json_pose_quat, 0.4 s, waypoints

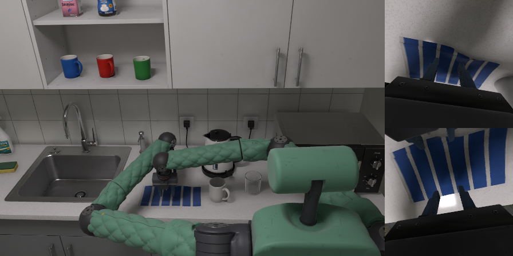R 626 481 971, 18 0 -98, 2 -100 0, 46. L 735 483 970, -12 1 -99, 2 -100 -1, 46. Camera -633 254 2027, 87 7 -49, 6 -100 -3
{"right": {"position": [0.626, 0.481, 0.971], "rotation": [0.000, 0.996, 0.009, 0.089], "gripper": 0.046}, "left": {"position": [0.735, 0.483, 0.970], "rotation": [0.004, -0.998, -0.008, 0.060], "gripper": 0.046}}

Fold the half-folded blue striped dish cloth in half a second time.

{"right": {"position": [0.624, 0.465, 0.975], "rotation": [-0.001, 0.994, 0.069, 0.084], "gripper": 0.049}, "left": {"position": [0.727, 0.497, 0.973], "rotation": [0.001, -0.996, -0.070, 0.056], "gripper": 0.049}}
